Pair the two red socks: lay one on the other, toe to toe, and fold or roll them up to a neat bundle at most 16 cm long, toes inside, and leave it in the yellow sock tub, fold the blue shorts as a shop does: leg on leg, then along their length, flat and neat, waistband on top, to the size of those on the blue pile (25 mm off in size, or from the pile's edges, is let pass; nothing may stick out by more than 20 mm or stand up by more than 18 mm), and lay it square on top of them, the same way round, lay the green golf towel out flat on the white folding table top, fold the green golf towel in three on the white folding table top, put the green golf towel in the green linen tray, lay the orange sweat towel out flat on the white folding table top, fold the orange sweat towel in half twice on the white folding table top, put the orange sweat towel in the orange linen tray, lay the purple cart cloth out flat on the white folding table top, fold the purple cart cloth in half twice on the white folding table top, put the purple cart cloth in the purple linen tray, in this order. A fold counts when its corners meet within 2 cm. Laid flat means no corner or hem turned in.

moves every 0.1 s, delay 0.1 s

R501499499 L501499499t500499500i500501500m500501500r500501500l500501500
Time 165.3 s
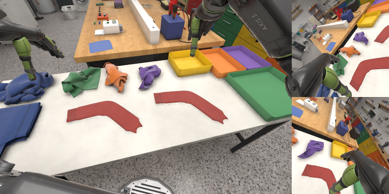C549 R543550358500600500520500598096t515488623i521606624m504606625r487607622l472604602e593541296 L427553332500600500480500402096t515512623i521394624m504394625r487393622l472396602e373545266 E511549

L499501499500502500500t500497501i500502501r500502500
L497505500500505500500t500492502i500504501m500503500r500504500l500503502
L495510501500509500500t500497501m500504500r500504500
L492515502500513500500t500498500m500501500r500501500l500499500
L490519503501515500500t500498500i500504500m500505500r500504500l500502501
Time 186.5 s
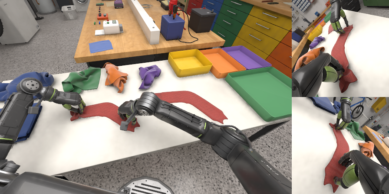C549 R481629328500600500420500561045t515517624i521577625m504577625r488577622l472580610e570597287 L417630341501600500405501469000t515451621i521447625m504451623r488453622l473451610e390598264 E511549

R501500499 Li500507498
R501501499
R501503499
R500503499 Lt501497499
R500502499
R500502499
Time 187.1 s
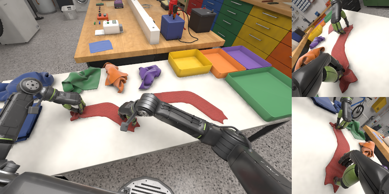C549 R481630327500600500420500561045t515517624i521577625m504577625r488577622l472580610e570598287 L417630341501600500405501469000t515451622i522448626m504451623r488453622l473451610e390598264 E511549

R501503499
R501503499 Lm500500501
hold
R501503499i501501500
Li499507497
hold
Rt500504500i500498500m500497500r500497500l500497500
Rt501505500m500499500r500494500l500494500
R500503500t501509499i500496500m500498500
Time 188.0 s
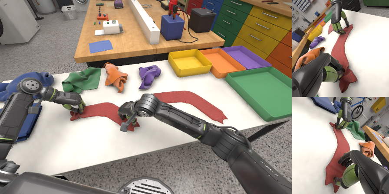C549 R481630328500600501420500561045t515516624i521576625m504576625r488577622l472579610e570598287 L417630341501600500405501469000t515451622i522448625m504452624r488453622l473451610e390598264 E511549

R499503500t501512498i500494499m500498499r500496500l501496500
R499503500t501511498i500494499m500497500r500497500l501497500
R500502500t500508499i500494499m500497500r500497500l500497500
R500502500r500497500l500497500
R500503500t500504500i500496500m500498500r500497500l500497500
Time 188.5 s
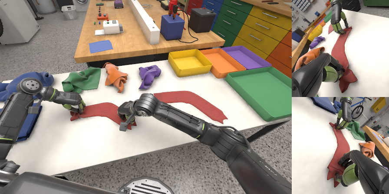C549 R480631328500600500420500561027t516529622i521570624m504572624r488570622l473572610e569598287 L417630341501600500405501469000t515451622i522448625m504452624r488453622l473451610e390598264 E511549

R500503500i500496500m500497500r500497500l500497500
R500502500t500503499r500497500l500497500
R500503500t500503499i500496500m500497500r500497500l500497500
R500503500t500503500l500497499
R500503500r500498500
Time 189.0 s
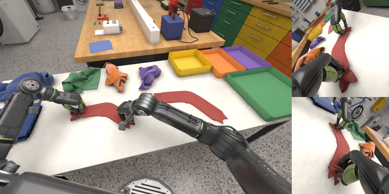C549 R479631329500600501420499561017t516534622i521565624m504567624r488565622l472568610e568598287 L417630341501600500405501469000t515451622i522448625m504452624r488453622l473451610e390598264 E511549

Rt500502500i500498500m500499501r500498500l500498500
R501503500t500503500i500497500m500498501r500498500l500498500
Rt500503499r500498500
Rt500503499i500497500m500498500r500498500l500498500
Rt500503499i500497500m500498500r500497500l500498500
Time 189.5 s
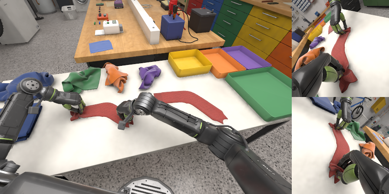C549 R478631330500600501420499560011t516537622i521561624m504564624r488562622l472564609e568598288 L417630341501600500405501469000t515451622i522448625m504452624r488453622l473451610e390598264 E511549

R502503499t500502500l500498500
Rl500498500
Rt500502500i500498500m500499500r500499500
Rm500498500r500498500l500498500
R502501499t500503499i500497499 L500498499
R502499499 L500496499
R501496499m500499500r500499500l500499500 L501494499
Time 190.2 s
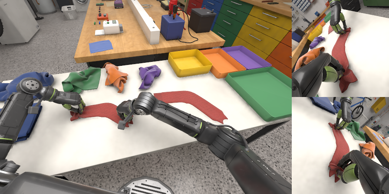C549 R479631330500600500420500561005t516540622i521559624m504561624r488558622l472560609e568598288 L417630341501600500405501469000t515451622i522448625m504452624r488453622l473451610e390598264 E511549

R501492499 L501491499
R501489499 L501489500
R501488500 L501489500i499507498
R501488501 L501489500
R501488501 L501488501
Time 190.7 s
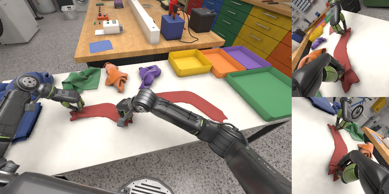C549 R479626330500600500420500561004t516540622i521558624m504560624r488557622l472559609e568596289 L417626341500600500405500469000t515451622i522448626m504452624r488453622l473451610e389596265 E511549

R501489501 L501488502
R501489502 L502489502t501496499
R502490502 L502490501
R502492502 L502490501i499507497r500496500l500496500
R501494501 L501493501
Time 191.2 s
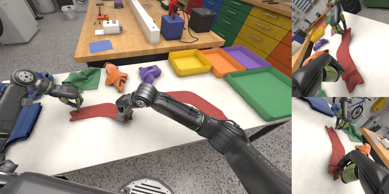C549 R479621331500600500420500561004t516540622i521558624m504560624r488557622l472559609e567594291 L417620342500600500405501469000t515451622i522448626m504451624r488453622l473451610e388594267 E511549

R501495501 L501495500m500501500
hold
R501498499
hold
hold
L499499498
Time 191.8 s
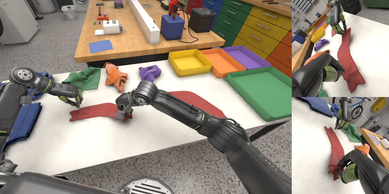C549 R479620332500600500420500561004t516540622i521558624m504560624r488557622l472559609e567593291 L417619342500600500405501469000t515451622i522448626m504452624r488449622l473447610e388594268 E511549

L498499497500501500500t501499499i499505498m500498500r500499500l500498500
L497501496500502500500t500514502i500490501m500487501r499489500l499490500
L497503495500502501500t500512502i500495500m500491501r500494500l499493500
L497506495500502501500t500524503i500485500m500486502r500486500l500486500
L497509495t500509501i500496499m500495500r500496500l501496500
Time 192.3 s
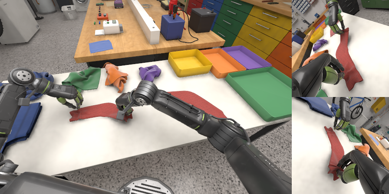C549 R479620332500600500420500561004t516540622i521558624m504560624r488557622l472559609e567593291 L416620341500600500404500472003t515461624i522442626m504443625r487441622l472440610e388594267 E511549

L497512495t500516501i499486500m500487500r500486500l501488500
L498513495t500503500i499497500m500495500r500497500l500497499
L500512496t500514500i500486500m500485500r500489500l500485499
L500509498r500490500
L501505498
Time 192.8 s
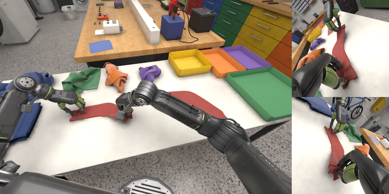C549 R479620332500600500420500561004t516540622i521558624m504560624r488557622l472559609e567593291 L414627339500600500404500473035t515478625i521428626m504428625r487428622l472425609e388596264 E511549

hold
hold
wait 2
L500500499
L500501499
L501502499
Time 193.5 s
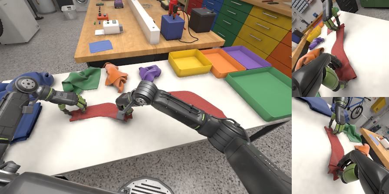C549 R479620332500600500420500561004t516540622i521558624m504560624r488557622l472559609e567593291 L414629339500600500404500473048t515484624i521422625m504422625r487421622l472419609e389596264 E511549

L501502499
L501502499
L501502499
L500502499
L500503499
